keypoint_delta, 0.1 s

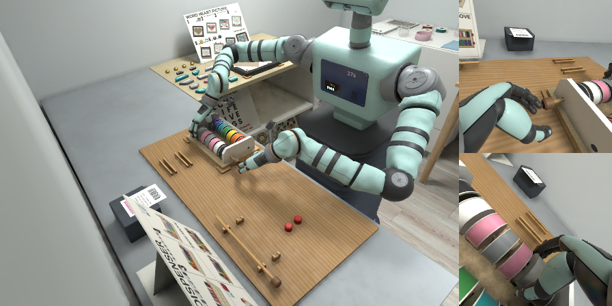R -140 649 952, 0 100 0, -80 0 -60, 52, tips 13 8 105, 20 73 106, 6 72 106. L 20 655 773, -30 65 70, 77 -26 58, 30, tips 13 -18 104, 20 -61 105, 5 -61 105. Base. Camera 704, -4 62 78, 100 6 0

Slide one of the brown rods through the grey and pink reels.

R501500500488500492511500510t500510500i499497500m500493499 L500500502t500500500i500501501m500501500 B500500500
